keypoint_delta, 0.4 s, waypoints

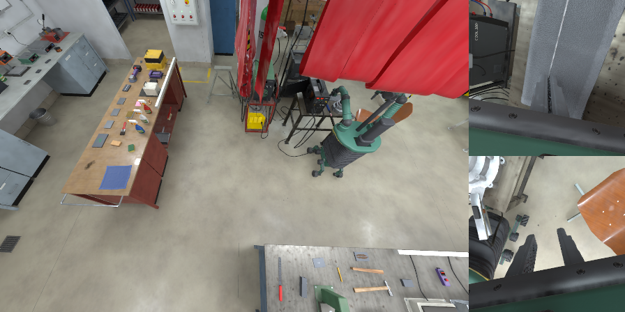R 1887 1454 1706, 7 100 6, 80 -9 59, 36. L 1526 1688 2017, 2 88 48, -3 48 -88, 2. Base. Camera 1745, 2 88 48, 100 -2 0

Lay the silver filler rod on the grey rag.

R500500500 L500525504500507486501493513 B500500500
